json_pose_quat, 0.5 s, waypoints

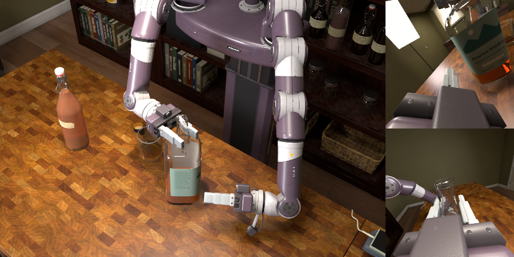R 535 180 261, 14 99 0, 99 -14 0, 43. L 572 285 115, 53 -85 0, -61 -38 -69, 0. Camera 1201 716 1131, -57 -44 -70, -62 79 0
{"right": {"position": [0.535, 0.180, 0.261], "rotation": [0.463, -0.536, -0.464, -0.532], "gripper": 0.043}, "left": {"position": [0.572, 0.285, 0.115], "rotation": [0.086, 0.446, -0.549, 0.701], "gripper": 0.000}}

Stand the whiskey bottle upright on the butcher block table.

{"right": {"position": [0.535, 0.180, 0.262], "rotation": [0.463, -0.537, -0.464, -0.532], "gripper": 0.078}, "left": {"position": [0.571, 0.285, 0.116]}}
